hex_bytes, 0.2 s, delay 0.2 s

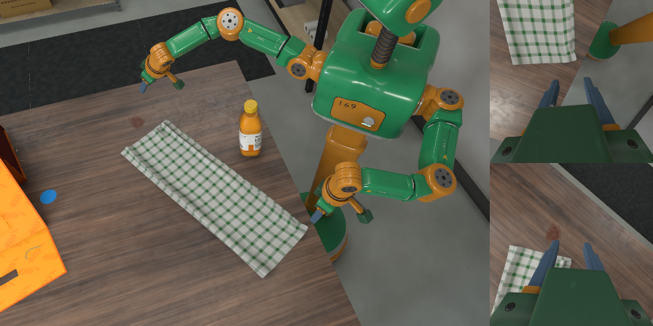R -325 853 831, -43 84 33, 57 -4 82, 41. L 194 853 374, -7 99 10, 65 -3 76, 41. Camera 1043, 0 85 52, 100 0 0

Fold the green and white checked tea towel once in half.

done
